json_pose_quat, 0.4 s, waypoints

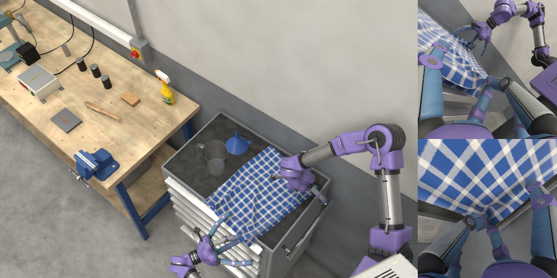R 443 -511 43, -15 -37 -92, -20 -90 39, 0, tips 0 -9 181, 115 0 177, 2 7 182, -115 0 177. L 548 -125 40, -53 -84 14, 7 12 99, 0, tips 0 7 180, 115 0 177, -11 -2 180, -116 0 177. Camera 166 390 1640, 40 -43 -81, -80 -60 -7
{"right": {"position": [0.443, -0.511, 0.043], "rotation": [0.196, 0.972, -0.115, -0.054], "gripper": 0.000, "thumb": [0.000, -0.009, 0.181], "index": [0.115, 0.000, 0.177], "middle": [0.002, 0.007, 0.182], "ring": [-0.115, 0.000, 0.177]}, "left": {"position": [0.548, -0.125, 0.040], "rotation": [0.725, 0.630, -0.182, -0.209], "gripper": 0.000, "thumb": [0.000, 0.007, 0.180], "index": [0.115, 0.000, 0.177], "middle": [-0.011, -0.002, 0.180], "ring": [-0.116, 0.000, 0.177]}}

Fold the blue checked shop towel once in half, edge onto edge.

{"right": {"position": [0.435, -0.511, 0.031], "rotation": [0.191, 0.974, -0.120, -0.032], "thumb": [0.000, 0.001, 0.174], "index": [0.123, 0.000, 0.173], "middle": [0.000, -0.009, 0.173], "ring": [-0.123, 0.000, 0.173]}, "left": {"position": [0.542, -0.127, 0.035], "rotation": [0.720, 0.635, -0.185, -0.211], "thumb": [0.000, 0.000, 0.174], "index": [0.123, 0.000, 0.173], "middle": [-0.003, 0.010, 0.173], "ring": [-0.124, 0.000, 0.173]}}
